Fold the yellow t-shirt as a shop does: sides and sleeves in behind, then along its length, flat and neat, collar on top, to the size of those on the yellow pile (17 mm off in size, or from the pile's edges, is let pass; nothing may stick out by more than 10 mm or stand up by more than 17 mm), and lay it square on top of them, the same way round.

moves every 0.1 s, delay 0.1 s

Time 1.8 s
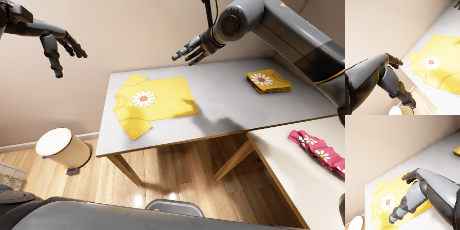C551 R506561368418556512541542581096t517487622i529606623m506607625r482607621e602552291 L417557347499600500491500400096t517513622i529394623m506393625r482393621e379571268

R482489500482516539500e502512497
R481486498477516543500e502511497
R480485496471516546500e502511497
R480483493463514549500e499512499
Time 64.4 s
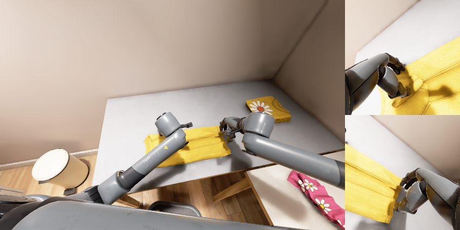C551 R563638331501599490493510599052t517513623i527581625m506581625r484581621e625570246 L494650333507598480531479407050t517486624i527420625m506419625r484420621e436624259

L497500504498504500500t501486498i499507499m500504499r500504500
L498500503499504500500t501488498i499507499m500505499r500503500
L498500503499505500500t500491498i500506499m500505499r500504500
L498501502499505500500t500496500i500504500m500504500r500505500
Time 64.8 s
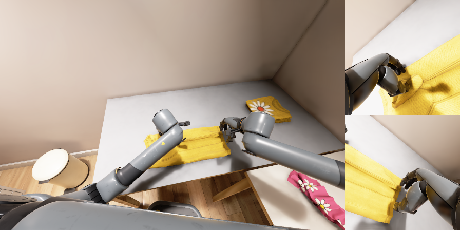C551 R563638331501599490493510599052t517513623i527581625m506581625r484581621e625570246 L492650334506597477525476406031t518473622i526427624m506424624r485426621e435623260

L498502502499506500500t500499500i500502500
L498503501499506499500t500502501r500503500
L499503501500504499500t499504501i500499500r500501500
L499504500500503500500t499507502i500497501m500499501r500498500e494499502
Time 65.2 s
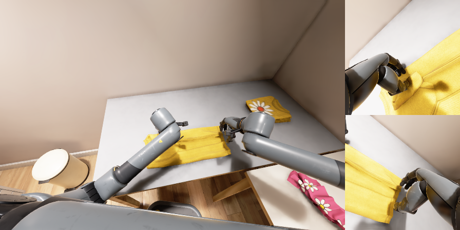C551 R563638331501599490493510599052t517513623i527581625m506581625r484581621e625570246 L491651335505597475516474405024t518470622i526431624m506428624r485431621e433623261

L499504500501502500500t499509501i500496501r500496500
L500503500503501500500r500496500
L500504499505500501500
L500504498506499501500t500503500i500496500m500497500r500497500
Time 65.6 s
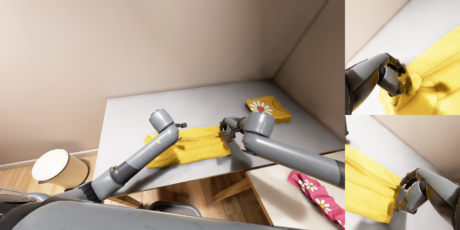C551 R563638331501599490493510599052t517513623i527581625m506581625r484581621e625570246 L491652335504597476513476404033t517478623i526429624m506428624r485428621e431622261

L500503497505500501500t500503500i501494500m500495500r500497500
L500503497503500501500i501493501
L500503497t500505501i501490501m500492501r500496500
L500502497501500500500m500494501r500497500
